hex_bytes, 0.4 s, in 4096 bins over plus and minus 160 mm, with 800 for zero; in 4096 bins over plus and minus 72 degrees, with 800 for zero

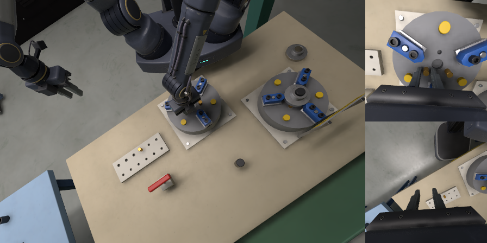R -483 471 274, 1 100 0, 99 -1 13, 32. L -101 667 257, 0 100 0, 84 -1 55, 25. Base. Camera 763, -18 94 29, 98 19 0

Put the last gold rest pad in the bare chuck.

800800800800800800B6A7FD7EC6368107FD829C68800800800
